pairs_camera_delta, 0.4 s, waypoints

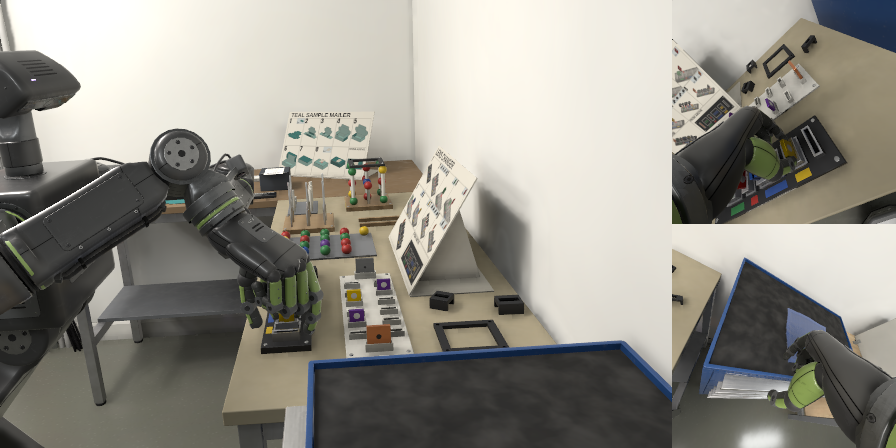R -65 116 719, 6 95 30, 94 4 -33, 36, tips 15 12 124, 15 81 125, 7 44 74, -10 40 66, -21 39 60. L -98 175 1181, 6 95 29, -100 6 -1, 14, tips 16 -27 124, 15 -66 125, 6 -45 63, -10 -43 56, -22 -42 51. Base. Camera 558, -6 -95 -29

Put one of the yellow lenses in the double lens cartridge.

R: position x=+0 y=+0 z=+0 grip=+1 thumb thumb_x=+0 thumb_y=+0 thumb_z=+0 index index_x=+0 index_y=+0 index_z=+0 middle middle_x=+0 middle_y=+0 middle_z=-1 ring ring_x=+0 ring_y=+0 ring_z=+0 little little_x=+0 little_y=+0 little_z=+0 | L: position x=+0 y=+5 z=+2 rotation rx=+0.0 ry=+0.0 rz=-0.1 grip=-14 thumb thumb_x=+0 thumb_y=-4 thumb_z=-1 index index_x=+0 index_y=+4 index_z=-1 middle middle_x=+0 middle_y=+0 middle_z=+1 ring ring_x=+0 ring_y=+1 ring_z=+0 little little_x=+1 little_y=+0 little_z=+0 | base forward=+0 left=+0 turn_left=+0.0
